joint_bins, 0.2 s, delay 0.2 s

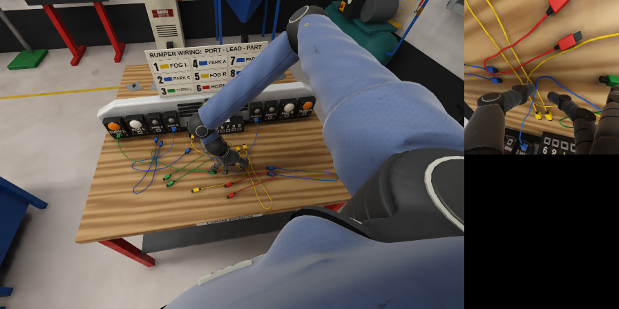R joints 88 35 -129 112 -76 -23 119, 591 -345 918, 2 -40 -92, 63 72 -30, 75, tips 0 -24 176, 15 126 156, -15 23 178. Torso joints 945. Base. Head -30 53. Camera 122 -45 1752, 52 -31 -80, -51 -86 0

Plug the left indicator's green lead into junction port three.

130 117 116 131 126 119 149 132 128 128 128 128 129 127 128 128 128 128 128 128 128 128 128
